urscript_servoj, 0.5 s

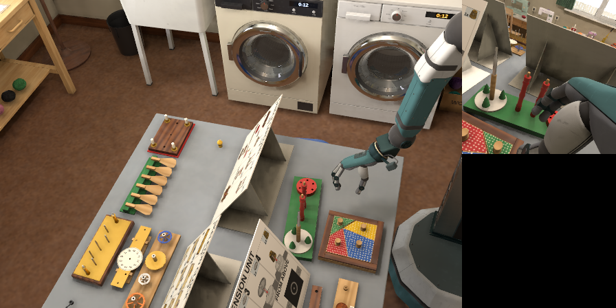R joints 59 56 114 -35 34, 367 -455 966, 39 0 -92, 7 -100 3, 46, tips 15 16 125, 24 77 125, 6 77 125. Torso joints 851. Base. Camera 1280 -290 2218, -55 -35 -76, -43 90 -10
servoj([1.0348, 0.9816, 1.9938, -0.6075, 0.5920])
rq_move(133)
set_thumb([0.015, 0.016, 0.125])
set_index([0.024, 0.077, 0.125])
set_middle([0.006, 0.077, 0.125])
set_torso([0.851])
set_base([0.000, 0.000, 0.0000])

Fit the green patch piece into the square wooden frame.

halt
